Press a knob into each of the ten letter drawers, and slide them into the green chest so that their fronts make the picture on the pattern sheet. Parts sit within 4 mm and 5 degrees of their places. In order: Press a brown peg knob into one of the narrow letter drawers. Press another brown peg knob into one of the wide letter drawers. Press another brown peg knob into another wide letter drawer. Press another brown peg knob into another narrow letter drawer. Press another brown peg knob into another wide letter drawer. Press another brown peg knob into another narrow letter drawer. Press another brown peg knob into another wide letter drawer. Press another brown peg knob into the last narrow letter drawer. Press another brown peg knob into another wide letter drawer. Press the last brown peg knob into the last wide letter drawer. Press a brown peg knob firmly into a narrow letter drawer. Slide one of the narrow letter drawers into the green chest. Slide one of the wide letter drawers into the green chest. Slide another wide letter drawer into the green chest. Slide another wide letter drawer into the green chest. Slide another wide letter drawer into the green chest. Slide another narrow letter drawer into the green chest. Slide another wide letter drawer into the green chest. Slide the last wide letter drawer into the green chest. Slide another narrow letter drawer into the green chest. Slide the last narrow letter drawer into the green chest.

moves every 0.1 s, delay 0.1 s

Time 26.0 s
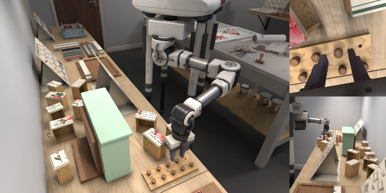C533 R536668388499600501590501543036e599600452

R500508500
R500503500
hold
hold
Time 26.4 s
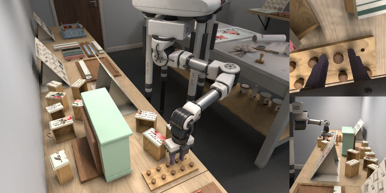C533 R536672388499600501590501543036e599602452

R501501500500500500497
R501501500500500500464
hold
hold
hold
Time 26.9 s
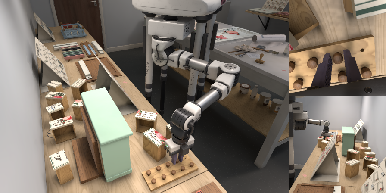C533 R536672388499600501590501543017e599602452

hold
hold
R501497499e501503501
R502493499
R501486499
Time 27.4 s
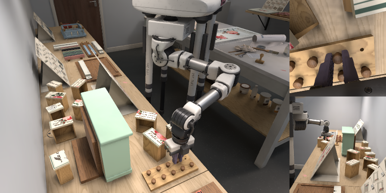C533 R536671388499600501590501543016e599602453

R501477499
R501470500
R501464500
R499456501
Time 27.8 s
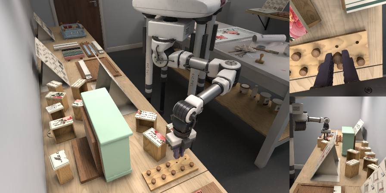C533 R537663388499600500590501543016e599598453

R496451504
R491452512
R486458521
R481470532
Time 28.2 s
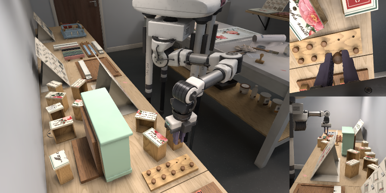C533 R534642391499600500590501543016e599588454

R477482539
R474492543
R472497544
R471501546
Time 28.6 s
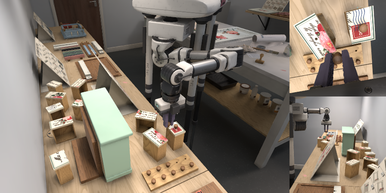C533 R525635407499600500590501543016e600582457

R471501547
R471501546
R472500542
R475501537
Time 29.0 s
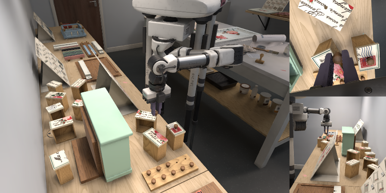C533 R513635426499600500590501543016e599580457

R479504532
R484510525
R489515518
R494517511
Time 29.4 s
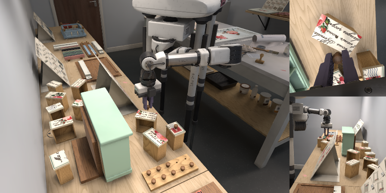C533 R506638438499600500590501543016e595577453

R497516505
R500512502
R501507500
hold
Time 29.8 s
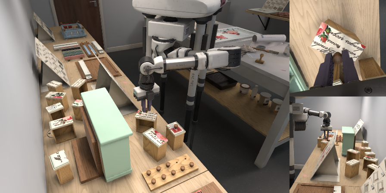C533 R505644440499600501590501543016e594580451

hold
R500500500
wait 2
R499502501
R499503503
R499505504
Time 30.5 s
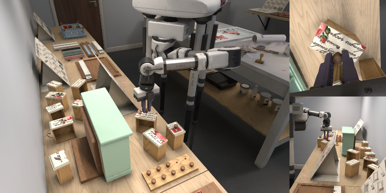C533 R505644440499600501590501543016e594580451

R499506504
R499505504
R499503503
hold
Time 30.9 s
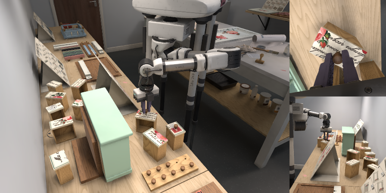C533 R504646442499600501590501543016e594581451

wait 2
R501501499
R502502499
R501503499
R500503499
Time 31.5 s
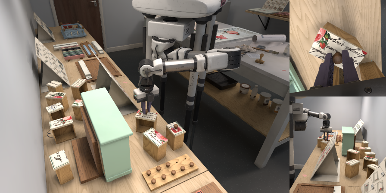C533 R504647442499600501590501543016e594581451

R500503499
R500503500
R500503500
R499503500
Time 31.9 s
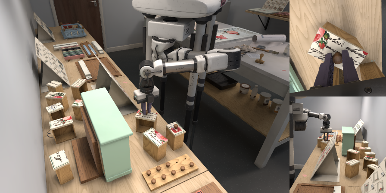C533 R504648442499600501590501543016e594582451

hold
hold
hold
R500502500
R500503500
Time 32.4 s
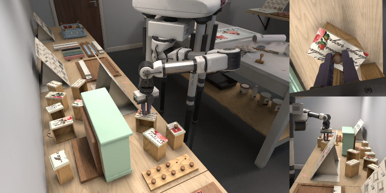C533 R504649442499600501590501543016e594582450

R500503500
R500503500
R500504501
hold
R500505501
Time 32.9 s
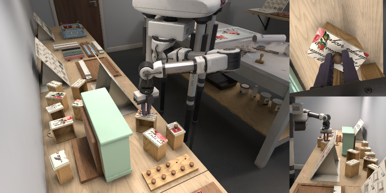C533 R504650442499600500590501543016e594582450

hold
hold
R500502501
R500500501501500500520
R500499500
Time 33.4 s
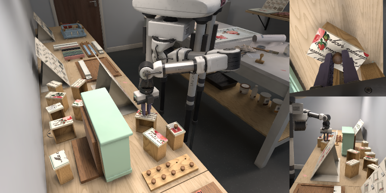C533 R504650442499600500590501543016e594582450

hold
hold
hold
hold
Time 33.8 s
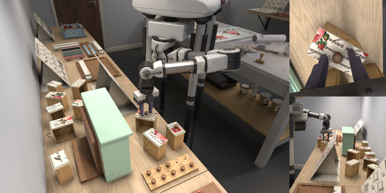C533 R504649442499600501590501543036e594582450

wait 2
R500497500
R500492499
R501485496
R503481492
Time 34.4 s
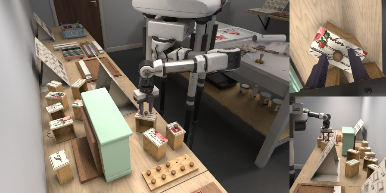C533 R504648442499600501590501543036e594581450

R507481480
R511485468
R515492459
R517498456
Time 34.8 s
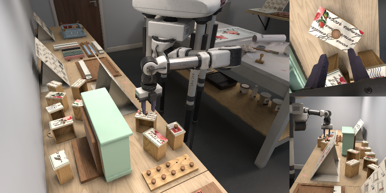C533 R507640432499600501590501543036e596580453

R519501455
R518501455
R517499455
R515497454
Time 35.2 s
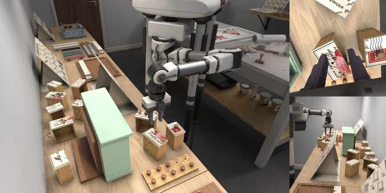C533 R515640414499600502590501543036e597582453

R515497454
R515500454
R516507457
R514516462
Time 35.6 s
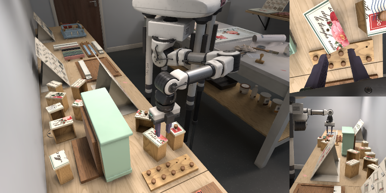C533 R521639395499600502590501543036e594584449

R512531471
R508541480
R504545490
R501542497
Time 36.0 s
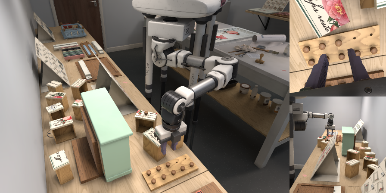C533 R525653384499600502590500543036e592590446

R500537501
R500533501
R500526499
R501519498
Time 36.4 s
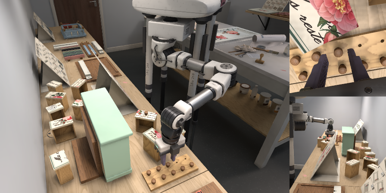C533 R526668384499600501590501543036e592598445

R501511499
R500506501
R500502501
hold
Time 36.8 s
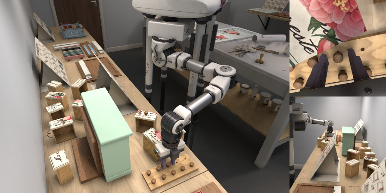C533 R526672383499600501590501543036e591601444

hold
R500500500500500500464
hold
hold
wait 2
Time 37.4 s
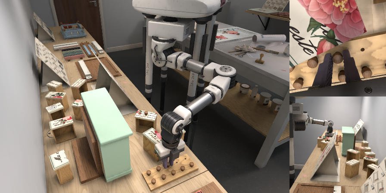C533 R526672383499600501590501543017e591601444

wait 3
R500497500
R499493500
R500485500
R501479500
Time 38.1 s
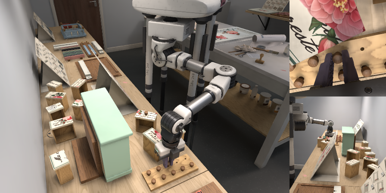C533 R526671383499600501590501543016e591600444

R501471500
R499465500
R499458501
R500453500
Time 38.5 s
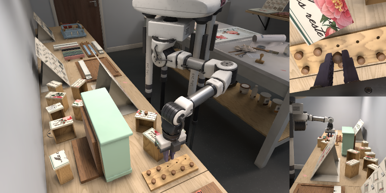C533 R526661383499600501590501543016e592594445

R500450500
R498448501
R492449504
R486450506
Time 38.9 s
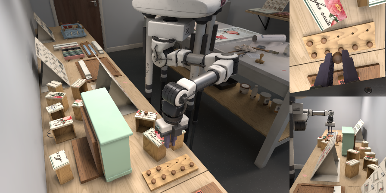C533 R526642383499600501590501543016e591584446

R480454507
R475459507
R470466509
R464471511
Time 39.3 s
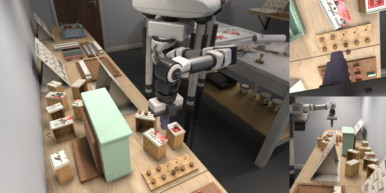C533 R518620386499600501590501543000e586575445

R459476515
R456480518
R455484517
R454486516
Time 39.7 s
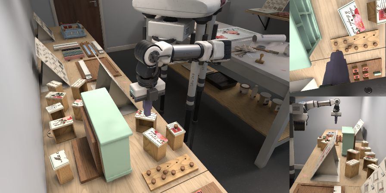C533 R502609392499600501590501543000e576568441

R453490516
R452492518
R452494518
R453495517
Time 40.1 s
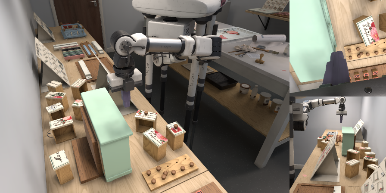C533 R485605398499600501590500543000e563564436

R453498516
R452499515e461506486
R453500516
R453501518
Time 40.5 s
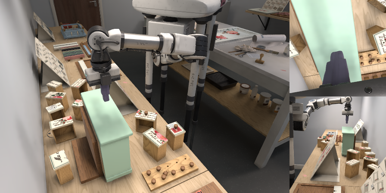C533 R463603406499600501590500543000e548563431

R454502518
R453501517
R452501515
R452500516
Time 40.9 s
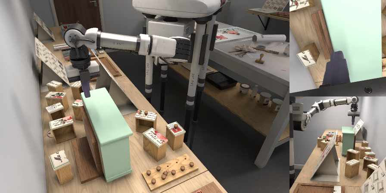C533 R444604414499600501590500543000e531563429

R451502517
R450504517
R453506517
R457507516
